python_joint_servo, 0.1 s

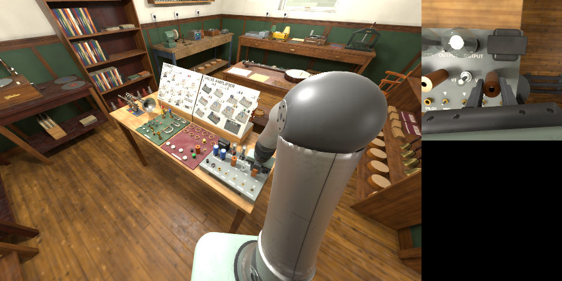R joints -22 15 -29 133 12 29 10, 412 -35 117, 9 -3 -100, -43 -90 -1, 28. Torso joints 505. Head 5 46. Camera 13 156 718, 70 6 -72, 8 -100 0
arm.servo_j([-0.390, 0.254, -0.511, 2.329, 0.204, 0.502, 0.173])
arm.gripper.move(0.028)
torso.move(0.505)
head.move(0.079, 0.799)

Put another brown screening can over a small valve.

arm.servo_j([-0.391, 0.255, -0.508, 2.333, 0.205, 0.496, 0.173])
arm.gripper.move(0.018)
head.move(0.077, 0.799)
